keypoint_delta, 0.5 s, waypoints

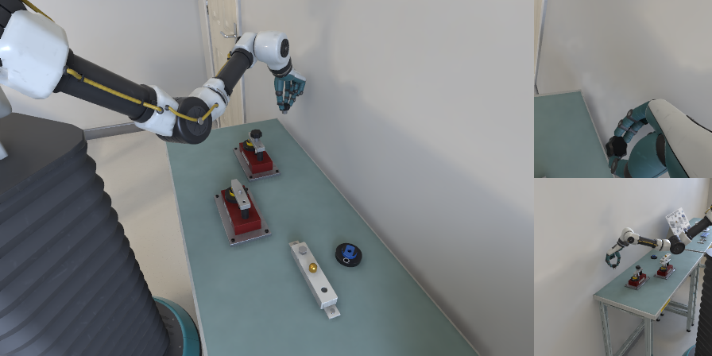R 58 404 898, 0 100 0, 54 0 84, 26, tips 15 24 124, 24 65 126, 6 65 125, -10 42 56, -22 42 51. Base. Camera 548, 0 62 79, 100 0 0

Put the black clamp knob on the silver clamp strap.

R475466490507499512490500486t503522494i498488497m500491497r500500500l501499500 B500500500
